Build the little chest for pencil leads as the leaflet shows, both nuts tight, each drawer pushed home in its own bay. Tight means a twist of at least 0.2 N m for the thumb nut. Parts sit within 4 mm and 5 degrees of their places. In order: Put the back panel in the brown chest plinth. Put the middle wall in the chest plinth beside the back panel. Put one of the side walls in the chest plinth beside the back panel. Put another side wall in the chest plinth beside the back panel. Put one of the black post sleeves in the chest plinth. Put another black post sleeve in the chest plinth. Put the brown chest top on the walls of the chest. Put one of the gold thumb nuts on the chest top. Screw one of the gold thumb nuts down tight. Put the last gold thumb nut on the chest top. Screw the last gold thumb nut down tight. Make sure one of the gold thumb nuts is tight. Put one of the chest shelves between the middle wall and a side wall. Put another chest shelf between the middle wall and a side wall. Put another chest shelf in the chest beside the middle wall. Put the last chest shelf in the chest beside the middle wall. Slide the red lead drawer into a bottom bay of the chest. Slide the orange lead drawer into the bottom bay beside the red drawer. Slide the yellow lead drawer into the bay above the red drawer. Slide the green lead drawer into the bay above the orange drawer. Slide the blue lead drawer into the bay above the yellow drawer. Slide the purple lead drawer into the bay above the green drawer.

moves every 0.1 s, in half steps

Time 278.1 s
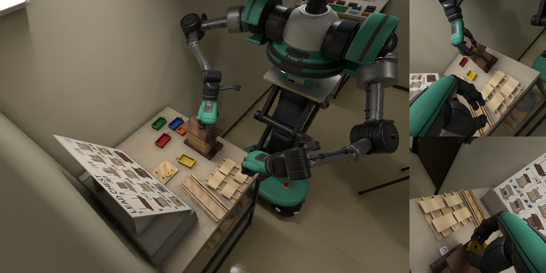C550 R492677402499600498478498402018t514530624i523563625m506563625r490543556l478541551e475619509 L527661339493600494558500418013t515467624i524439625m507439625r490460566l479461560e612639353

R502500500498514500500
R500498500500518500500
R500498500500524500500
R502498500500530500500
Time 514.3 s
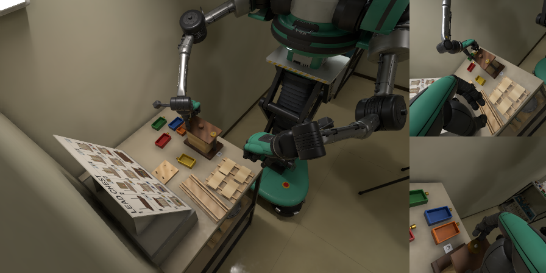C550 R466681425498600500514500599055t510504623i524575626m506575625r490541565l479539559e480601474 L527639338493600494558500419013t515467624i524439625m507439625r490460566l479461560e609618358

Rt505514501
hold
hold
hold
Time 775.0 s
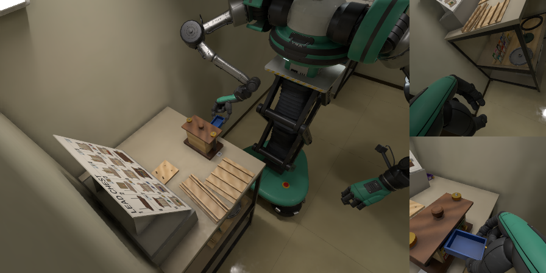C550 R499689430470585457417500556024t515520624i515573625m506545563r490542556l478541551e477613482 L615705334500600499598500518013t515467624i524439625m507439625r490460566l479461560e681643405

hold
R500500500
Rt501523495r500501499
hold
hold
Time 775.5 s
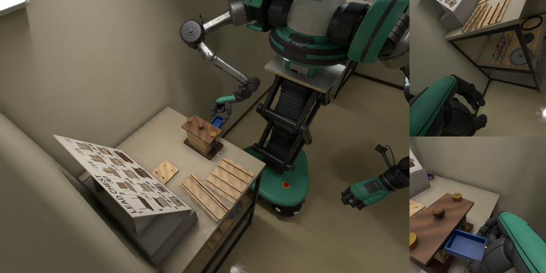C550 R499689430470585457417500556024t515520624i515573625m506545563r490543556l478541551e477613482 L615705334500600499598500518013t515467624i524439625m507439625r490460566l479461560e681643405

hold
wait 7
R500498500498500500500
R500498498496500500500
R498498496496500500500
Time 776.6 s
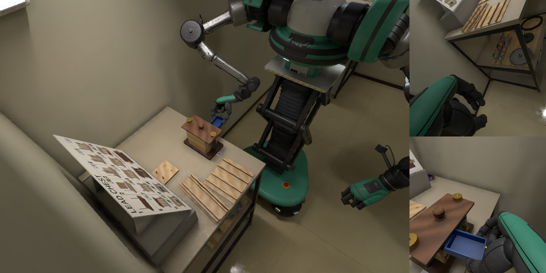C550 R499689430470584455417500556024t514520624i515573625m506545563r490543556l478541551e477613482 L615705334500600499598500518013t515467624i524439625m507439625r490460566l479461560e681643405

R495498495
R493500495
R495500495
R495498495
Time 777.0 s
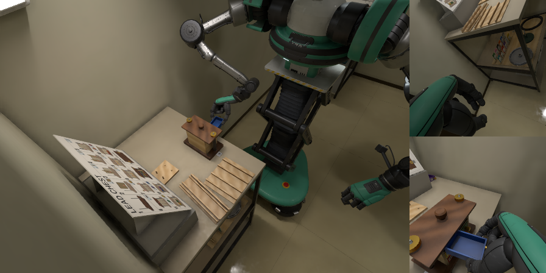C550 R498689428470584455417501556024t514520624i515573625m506545563r490543556l478541551e477613482 L615705334500600499598500518013t515467624i524439625m507439625r490460566l479461560e681643405

hold
R498498500
R498498500
R498500500
R498500500
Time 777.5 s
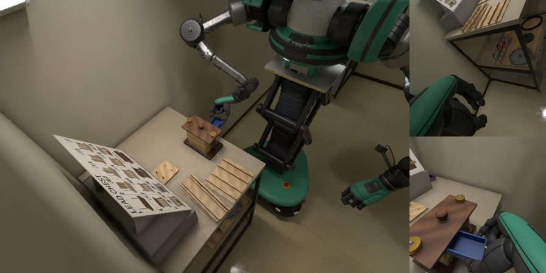C550 R498689428470584455417501556024t514520624i515573625m506545563r490543556l478541551e477612482 L615705334500600499598500518013t515467624i524439625m507439625r490460566l479461560e681643405

R498500498
R498500496500502500500
R497498494500504500500
R497498494500504502500
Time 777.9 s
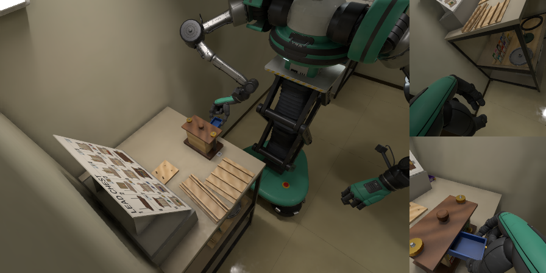C550 R497689427469584455418501557024t514520624i515573625m506545563r490543556l478541551e477613482 L615705334500600499598500518013t515467624i524439625m507439625r490460566l479461560e681643405

R499498492500506500500e502498484
R501498492500508500500t503524494
R499498490500508500500e503494477
R499500490500508500500
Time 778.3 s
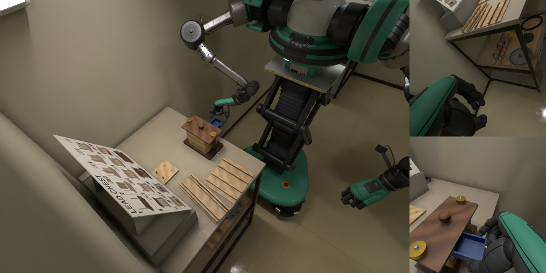C550 R497689425466584457421500562024t514520624i515573625m506545563r490543556l478541551e478612478 L615705334500600499598500518013t515467624i524439625m507439625r490460566l479461560e681643405

R499500492500506500500e504490479
R500500498500504500500
hold
hold
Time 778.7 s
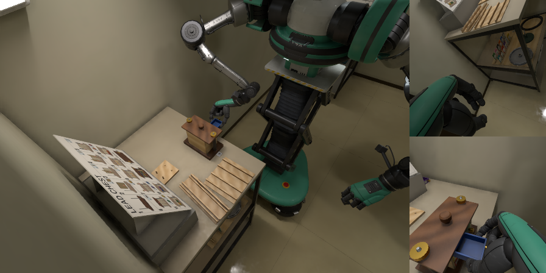C550 R497689425465584458423500564024t514520624i515573625m506545563r490543556l478541551e478611476 L615705334500600499598500518013t515467624i524439625m507439625r490460566l479461560e681643405

R500498500
hold
hold
hold
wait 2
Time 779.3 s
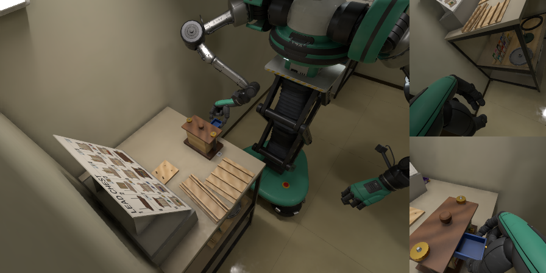C550 R497689425465584458423500564024t514520624i515573625m506545563r490543556l478541551e478611476 L615705334500600499598500518013t515467624i524439625m507439625r490460566l479461560e681643405

hold
R498500498498502500500
R498502496498504500500
R497502492498506502500
R497502490
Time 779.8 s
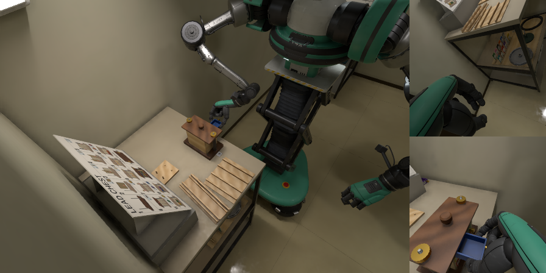C550 R496689424464583458425501566024t514520624i515573625m506545563r490543556l478541551e479612475 L615705334500600499598500518013t515467624i524439625m507439625r490460566l479461560e681643405

R495502491498502500500
R493500491498502500500
R493500491500502500500
R493500489
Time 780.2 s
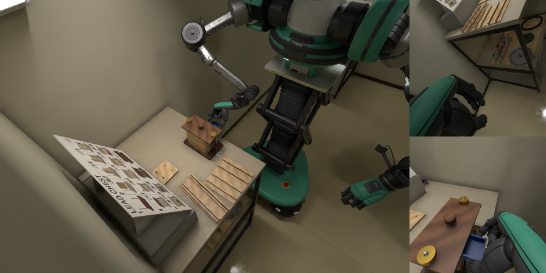C550 R495689422463583458426501567024t514520624i515573625m506545563r490543556l478541551e479612474 L615705334500600499598500518013t515467624i524439625m507439625r490460566l479461560e681643405

R493500491
R493500493
R495500495
hold
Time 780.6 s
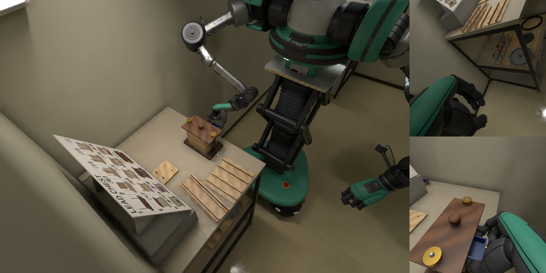C550 R493690420463583458426501567024t514520624i515573625m506545563r490543556l478541551e479612473 L615705334500600499598500518013t515467624i524439625m507439625r490460566l479461560e681643405

hold
Rt504524494
hold
hold
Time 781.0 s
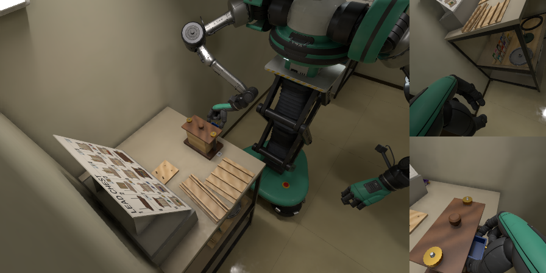C550 R493690420463583458426501567024t515520624i515573625m506545563r490543556l478541551e479612473 L615705334500600499598500518013t515467624i524439625m507439625r490460566l479461560e681643405

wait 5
Rt501513497i501487497
Rt500501500i500499500
Rt500499500i500501500
Rt500499500i500501500
Rt500498500i500502500
Rt500498500i500502500
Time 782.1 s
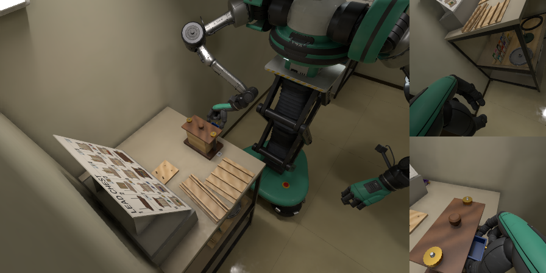C550 R493689420463583458426501567028t515517625i515576625m506545563r490543556l478541551e479612473 L615705334500600499598500518013t515467624i524439625m507439625r490460566l479461560e681643405

Rt500494500i500506500m500499504r500499502l500499502
Rt500496500i500504500m500499506r500498506l500498505
Rm500500506r500499504l500499504
Rm500500506r500498504
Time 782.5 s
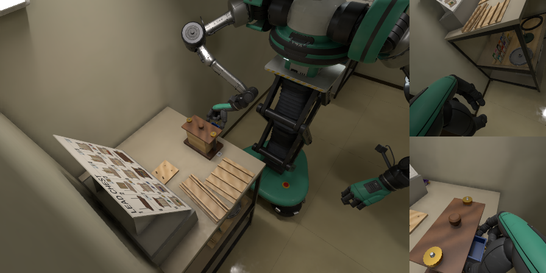C550 R493690420463583458426501567034t515513625i514581625m506544569r490541560l478540555e479612473 L615705334500600499598500518013t515467624i524439625m507439625r490460566l479461560e681643405

Rm500500505r500499505l500500502
Rm500500504
R500500502
R503500506m500500501r500500502l500500502
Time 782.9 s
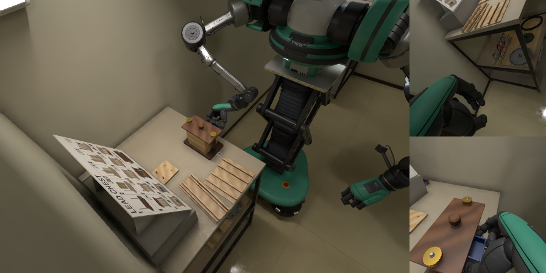C550 R493690420463583458426501567034t515513625i514581625m506544574r490540565l478540557e479612473 L615705334500600499598500518013t515467624i524439625m507439625r490460566l479461560e681643405

R509498509e499494494
R514498514l501499502
R516498516502500498500e499490492
R516500518505500495500
